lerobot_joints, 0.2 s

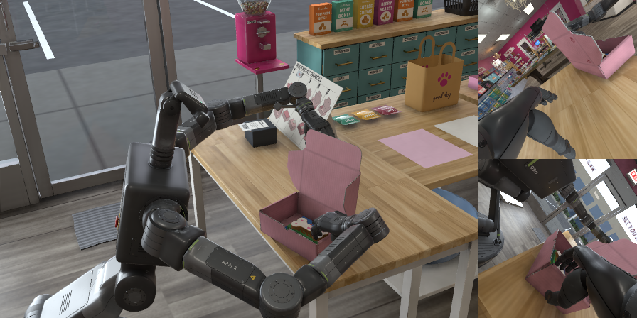R joints 84 40 -58 79 127 -89 -90, 528 -128 828, 3 42 -91, -57 76 33, 52, tips 15 13 125, 21 80 126, 4 80 125, -12 81 122, -27 83 109. L joints 111 54 -87 55 136 -80 -70, 629 341 891, 8 -24 -97, -32 91 -25, 96, tips 15 12 123, 21 -104 125, 4 -107 126, -13 -107 121, -28 -104 102. Torso joints 127. Base. Camera 152 -1347 1738, 10 89 -45, 99 -14 -5
{"right_j1.pos": 84.2, "right_j2.pos": 40.2, "right_j3.pos": -57.7, "right_j4.pos": 79.2, "right_j5.pos": 127.3, "right_j6.pos": -89.2, "right_j7.pos": -90.3, "right_grip.pos": 55, "right_thumb_x.pos": 15.2, "right_thumb_y.pos": 13.0, "right_thumb_z.pos": 124.7, "right_index_x.pos": 20.8, "right_index_y.pos": 80.3, "right_index_z.pos": 125.6, "right_middle_x.pos": 3.8, "right_middle_y.pos": 80.4, "right_middle_z.pos": 125.4, "right_ring_x.pos": -12.4, "right_ring_y.pos": 81.3, "right_ring_z.pos": 121.6, "right_little_x.pos": -27.2, "right_little_y.pos": 82.9, "right_little_z.pos": 109.2, "left_j1.pos": 110.6, "left_j2.pos": 53.6, "left_j3.pos": -86.7, "left_j4.pos": 55.1, "left_j5.pos": 136.5, "left_j6.pos": -79.6, "left_j7.pos": -69.8, "left_grip.pos": 100, "left_thumb_x.pos": 14.7, "left_thumb_y.pos": 12.4, "left_thumb_z.pos": 122.8, "left_index_x.pos": 21.4, "left_index_y.pos": -103.9, "left_index_z.pos": 124.8, "left_middle_x.pos": 4.4, "left_middle_y.pos": -106.5, "left_middle_z.pos": 125.8, "left_ring_x.pos": -12.8, "left_ring_y.pos": -106.6, "left_ring_z.pos": 121.4, "left_little_x.pos": -28.1, "left_little_y.pos": -104.2, "left_little_z.pos": 102.4, "t1.pos": 127.1, "forward.pos": 0.0, "left.pos": 0.0, "turn_left.pos": 0.0}

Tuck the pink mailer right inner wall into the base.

{"right_j1.pos": 83.3, "right_j2.pos": 40.2, "right_j3.pos": -57.8, "right_j4.pos": 79.4, "right_j5.pos": 126.8, "right_j6.pos": -88.7, "right_j7.pos": -90.7, "right_grip.pos": 54, "right_thumb_x.pos": 15.1, "right_thumb_y.pos": 13.2, "right_thumb_z.pos": 124.7, "right_index_x.pos": 20.8, "right_index_y.pos": 80.5, "right_index_z.pos": 125.6, "right_middle_x.pos": 3.8, "right_middle_y.pos": 80.3, "right_middle_z.pos": 125.5, "right_ring_x.pos": -12.4, "right_ring_y.pos": 81.2, "right_ring_z.pos": 121.6, "right_little_x.pos": -27.2, "right_little_y.pos": 83.0, "right_little_z.pos": 109.2, "left_j1.pos": 110.1, "left_j2.pos": 51.4, "left_j3.pos": -86.2, "left_j4.pos": 51.5, "left_j5.pos": 136.6, "left_j6.pos": -81.3, "left_j7.pos": -72.3, "left_grip.pos": 100, "left_thumb_x.pos": 15.6, "left_thumb_y.pos": 12.1, "left_thumb_z.pos": 123.0, "left_index_x.pos": 21.4, "left_index_y.pos": -105.9, "left_index_z.pos": 124.7, "left_middle_x.pos": 4.5, "left_middle_y.pos": -106.7, "left_middle_z.pos": 125.7, "left_ring_x.pos": -12.7, "left_ring_y.pos": -106.1, "left_ring_z.pos": 121.4, "left_little_x.pos": -28.6, "left_little_y.pos": -104.2, "left_little_z.pos": 102.6, "t1.pos": 127.3, "forward.pos": 0.0, "left.pos": 0.0, "turn_left.pos": 0.0}
